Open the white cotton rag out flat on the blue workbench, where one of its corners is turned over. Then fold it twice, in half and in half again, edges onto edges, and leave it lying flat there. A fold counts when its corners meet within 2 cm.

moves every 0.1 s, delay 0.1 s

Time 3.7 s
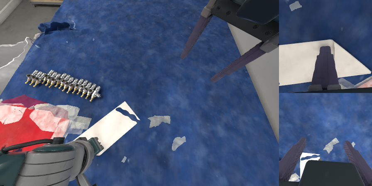C569 R536551287500600500567500425080e548482233 L462605234493600495424491436000e423511241

L496503497500500499540
L495502496
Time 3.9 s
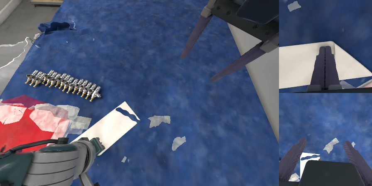C569 R536551287500600500567500425080e548482233 L462606233493600495424492436006e423510241

L494502496501500499540
L495502496501500499534
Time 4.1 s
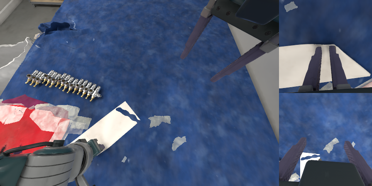C569 R536552287500600500567500425080e548482233 L461606232494600494424492436020e422510241

L495502496501500499538
L495503497
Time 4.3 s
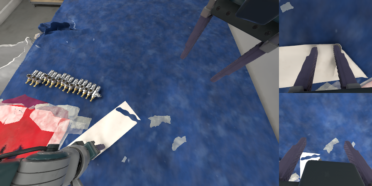C569 R536551287500600500567500425080e548482234 L459605231495600495424493436038e421509240

L494503496501501500533
L495503497501501499500e498499502
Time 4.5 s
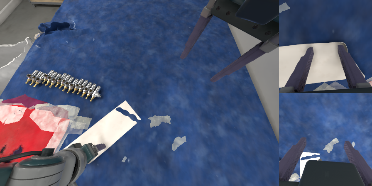C569 R536551287500600500567500425080e548482233 L458605229496600496424494436060e420508239

L495503497
L495503497500500500500
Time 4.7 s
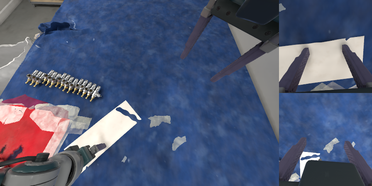C569 R536551287500600500566500425080e548481234 L457605229497600497423496436074e419507239

L494502495500500500500
L492498494500500501500
